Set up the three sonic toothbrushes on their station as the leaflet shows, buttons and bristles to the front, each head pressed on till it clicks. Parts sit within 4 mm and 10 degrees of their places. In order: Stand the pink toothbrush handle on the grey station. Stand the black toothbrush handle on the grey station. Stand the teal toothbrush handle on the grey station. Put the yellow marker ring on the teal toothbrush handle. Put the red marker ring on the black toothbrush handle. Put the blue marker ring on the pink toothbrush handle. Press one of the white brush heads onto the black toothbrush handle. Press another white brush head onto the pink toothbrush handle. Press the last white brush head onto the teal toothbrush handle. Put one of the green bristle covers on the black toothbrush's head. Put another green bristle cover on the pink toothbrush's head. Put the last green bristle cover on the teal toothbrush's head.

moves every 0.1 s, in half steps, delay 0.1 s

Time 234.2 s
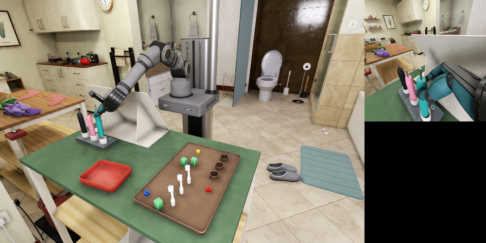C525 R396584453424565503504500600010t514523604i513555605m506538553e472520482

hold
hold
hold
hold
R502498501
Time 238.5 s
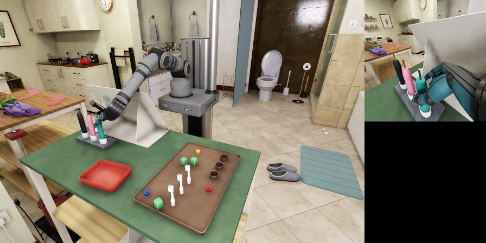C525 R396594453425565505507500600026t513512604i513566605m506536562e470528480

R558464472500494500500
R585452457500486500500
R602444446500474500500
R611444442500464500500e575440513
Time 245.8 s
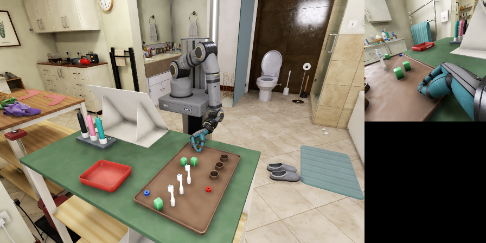C525 R513623430501559419400500499000t514534603i515542604m506536555e526523487

Rt498499501i499501501m500500507
Rt498500501i499500501
hold
Rt499502501
Rt499503501
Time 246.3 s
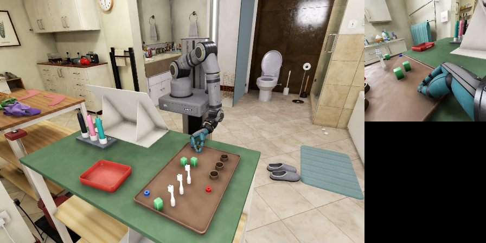C525 R513623430501559419400500499000t514533604i514544605m506536561e526523487

R498498499t499496500i500505500
R498490499t498489500i499510500
R500478500500502500500t498480499i499515500
R503452504503512499500t499483499i499514500
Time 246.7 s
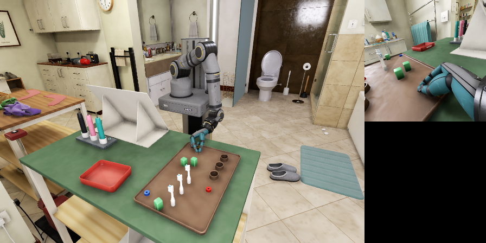C525 R513623430501559419400500499000t514531605i514547605m506536562e525522487

R506432510504522500500t500491500
R513422518507534499500t500498500
R520428531510542499500i500501500
R524442549513546498500t500502500
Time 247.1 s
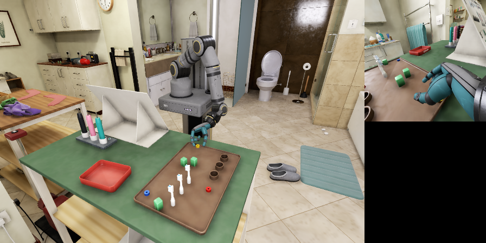C525 R514613431493560420400500508019t512516604i513561605m506536562e523515490

R525464563514548496500t500501500
R519494569511546497500
R512522566511542497500
R503542549508534498500
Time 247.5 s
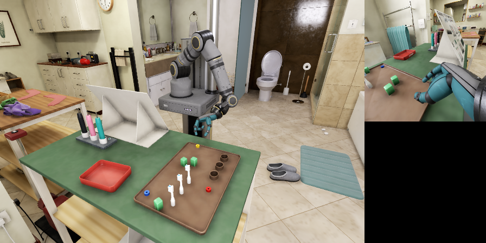C525 R517606440475565429406501534018t512518604i513561605m506536562e522511493

R497546530505524498500
R494536515
R494524506
hold
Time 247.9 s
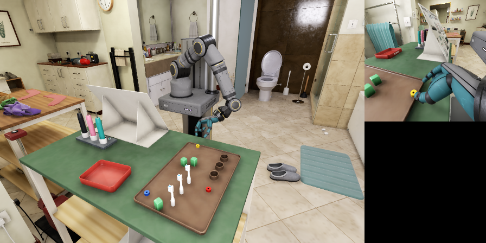C525 R517613447465568436412500548018t512518604i513561605m506536562e524517490

hold
hold
R498500499
R496502495501500498500
R492504489505500496500
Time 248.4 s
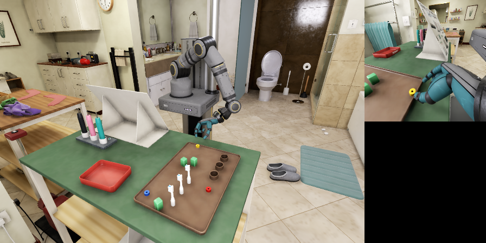C525 R517615447464568436413500549018t512518604i513561605m506536562e525518489

R486512479514500491500
R482520470520500488500
R480530466519500490500
R482534470
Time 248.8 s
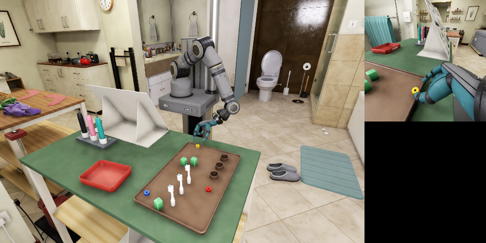C525 R515617444467574441413500549018t512518604i513561605m506536562e522518487

R488528480
R492520489
hold
R496504498
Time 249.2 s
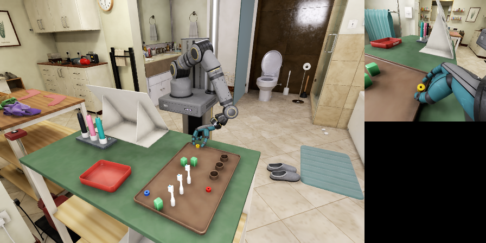C525 R513622441469577444413500549018t512518604i513561605m506536562e521522484

hold
hold
Rt500505500i500495500
R497502501
Ri500494500
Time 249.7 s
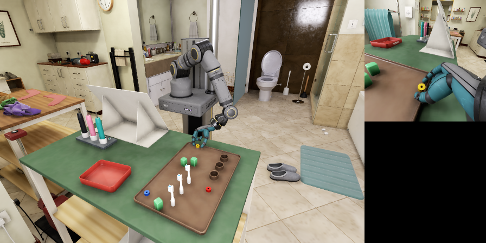C525 R513622441469577444413500549015t513519604i513559606m506536562e521522484

Rt500504500i500494500
R500502500t499504500i500494500
Ri500494500
R500502500t499504500i500493500
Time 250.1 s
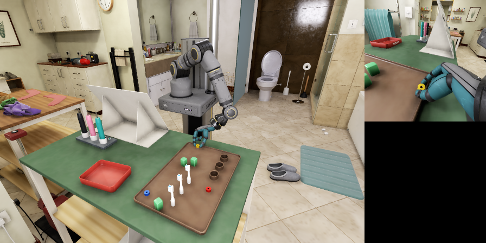C525 R513622441469577444413500549008t513524605i513553606m506536562e521522484

Rt499501500i500496499
Rt500506498i501492497m500500499
Rt501510497i502489496m500500497
Rt501511497i502489496
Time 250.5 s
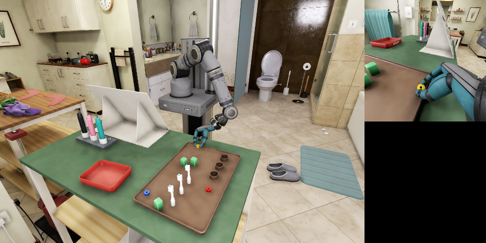C525 R513622441469577444413500549006t513524605i513551606m506537562e521522484

Rt500512497i502489496m500500497
Rm500500497
Rt500511497
R498498499
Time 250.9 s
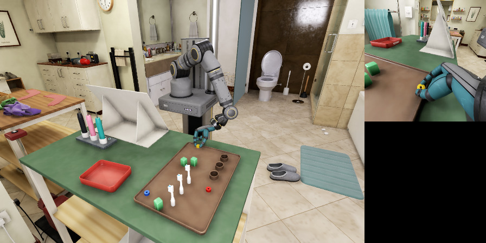C525 R513622441469577444413500549005t514525604i514550605m506537558e521522484

R498492499m500500497
R498484499
R497476501t500508498i500492498
R497478501t500505499i500495499m500501499
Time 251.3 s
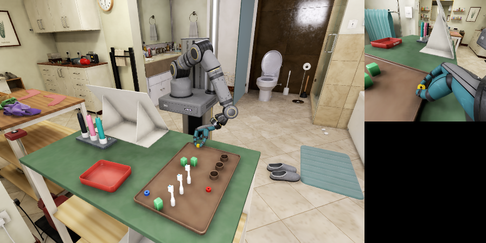C525 R513621441469577444413500549005t513525604i514550605m506537555e520522484

hold
R497492501t501505499m500500501
hold
hold
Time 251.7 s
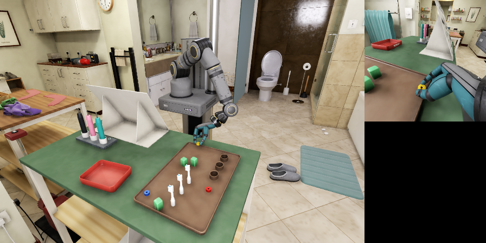C525 R513619441469577444413500549006t513525604i513551606m506537555e520520485

hold
R494492499
R483482498
R461462493500504500500
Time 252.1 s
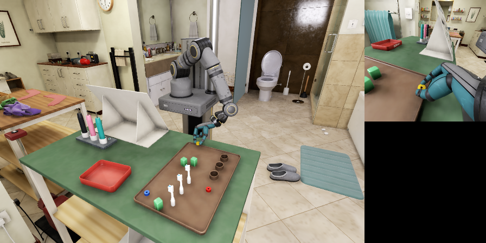C525 R513618441469577444413500549006t513525605i513551606m506537555e520519485

R437442486500508500500
R414428479500514500500
R398422470500520500500
R390420464500530500500
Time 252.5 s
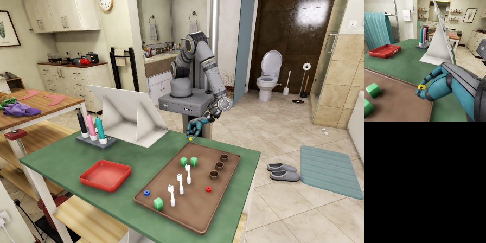C525 R503609438466577445415500553006t513525605i513551606m506537555e514513487

R386422459500536500500
R383424460500540500500
R381426463500540500500
R379428467500540500500
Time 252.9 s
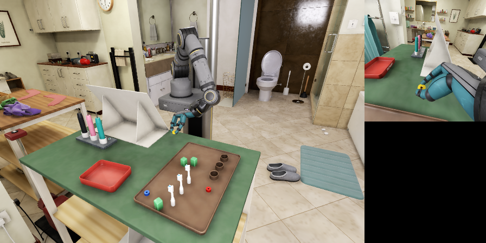C525 R484597432457577453427500568006t513525605i513551606m506537555e505507489

R376428472500540500500
R374432477500540500500
R372434485499540502500e462508491
R369438495499540502500
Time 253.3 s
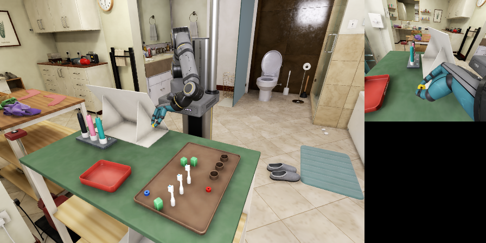C525 R464585428447577465445500583006t513525605i513551606m506537555e497507488

R368442504499540502500
R367446515500540500500
R367452524500540500500
R368458534500540500500
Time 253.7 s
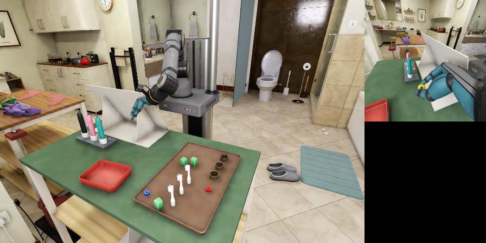C525 R445577428441577476462500593006t513525605i513551606m506537555e490509486

R367464544499538502500
R370474555499534502500
R373482563499530502500
R377496572500524500500
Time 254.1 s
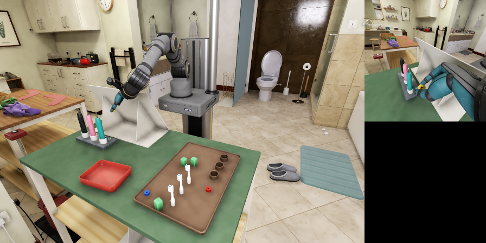C525 R421570436437577491486500599006t513525605i513551606m506537555e480512486

R382508575500516500500
R398522572
R418530560e473498513
R441532543t500506499i501494498m500500501
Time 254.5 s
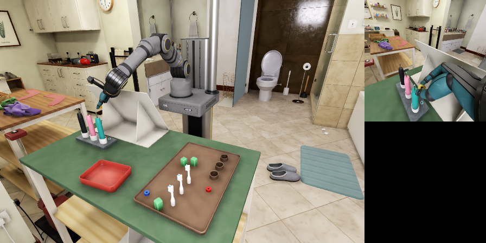C525 R402572448436577497495500600006t513525605i513550606m506537555e472512488

R461530527t500505499
R478522515
R489514508
hold
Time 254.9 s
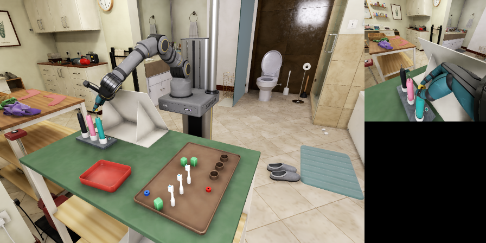C525 R396577453436577496495500600006t513525605i513550606m506537556e469513489

R497502501
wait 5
R500500500
R502500501
hold
hold
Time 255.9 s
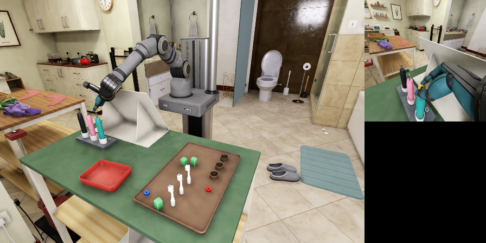C525 R396577453436577496495500600006t513525605i513550606m506537556e469513489

hold
R497502501498500495500
R496502500497500489500
R496506500497500489500
R497508501
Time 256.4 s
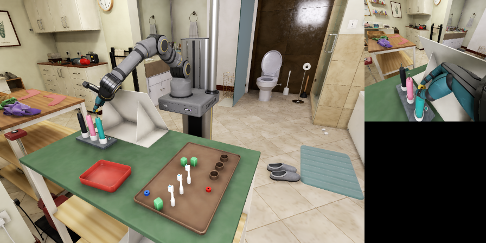C525 R396577453439579496495501600006t513525605i513550606m506537556e469513489

R500514500
R500516500
R500522500
R499526502
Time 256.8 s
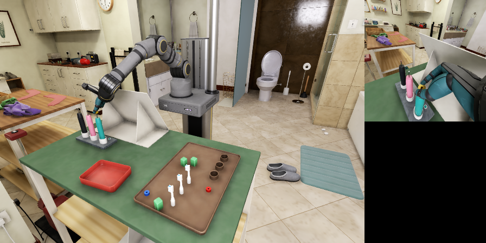C525 R396580453440580495495502600006t513525605i513550606m506537556e468514489

R499528502
R499528502
R500522500
R500516500
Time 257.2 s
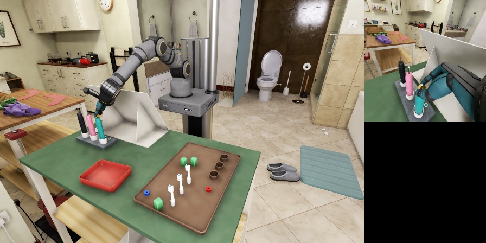C525 R396584453440580495495502600006t513525605i513550606m506537556e467515488

hold
hold
hold
Rt500506498i501496499
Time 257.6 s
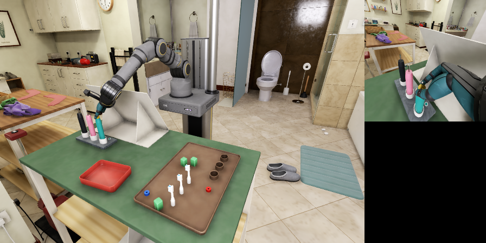C525 R396586453440580495495502600006t513525605i513550605m506537556e467516488

hold
hold
Rt500503499i500497499
Rt500499501i500499500
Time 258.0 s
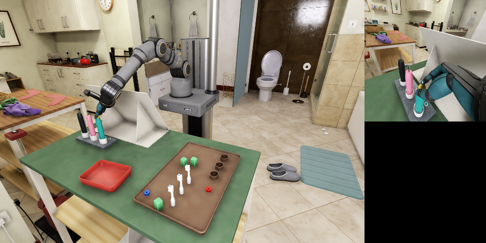C525 R396586453440580495495502600005t513525604i514551606m506537556e467516488

Rt500498501i500501500
Rt500498500
Rt500498500i499502500
Rt500497500i499503500
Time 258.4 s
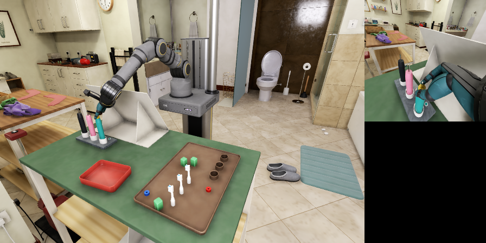C525 R396586453440580495495502600008t513523605i514551606m506537556e467516488

Rt500493500i499509500m500500502
Rt500495500
Rt500497500
Rm500500502
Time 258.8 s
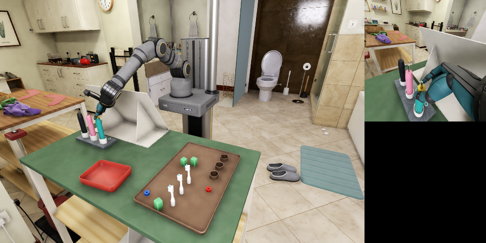C525 R396586453440580495495502600018t513518605i513559606m506537558e467516488

Rm499500504
hold
Rm500500502
Rm500500501
R503498499m500500501
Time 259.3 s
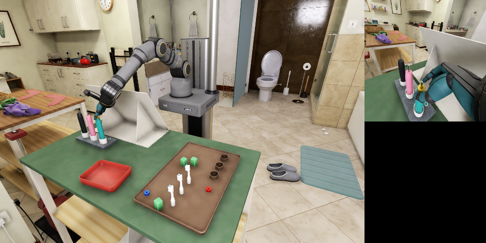C525 R396586453440580495495502600019t513517605i512561606m505537561e467516488

R512494499
R533486490
R562474479500496500500
R587468461499490502500
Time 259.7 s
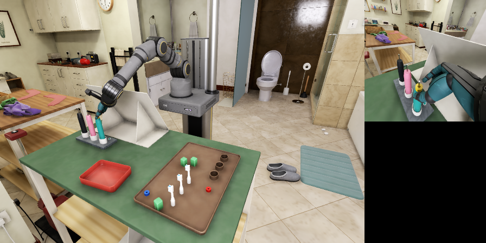C525 R397585453440580495495502600019t513517605i512561606m505536562e468515488

R606468446501482503500
R614474436500472504500
R617480431501462507500
R616488433500456509500e566474504
